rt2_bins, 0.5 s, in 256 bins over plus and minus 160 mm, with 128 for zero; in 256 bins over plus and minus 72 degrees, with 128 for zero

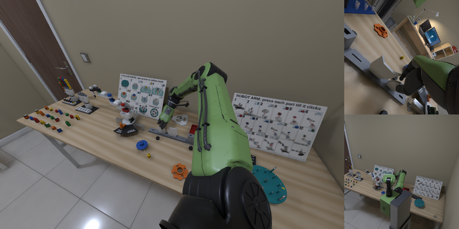R 446 -471 78, 33 8 -94, -23 97 0, 6, tips 15 31 124, 16 62 125, 6 43 74, -10 40 66. Base. Head -55 38. Camera 100 -71 583, 45 -65 -62, -82 -57 0

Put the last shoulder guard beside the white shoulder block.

0 128 128 128 128 128 128 243 127 130 128 128 126 128 128 128 128 128 128 128 128 128 128 128 128
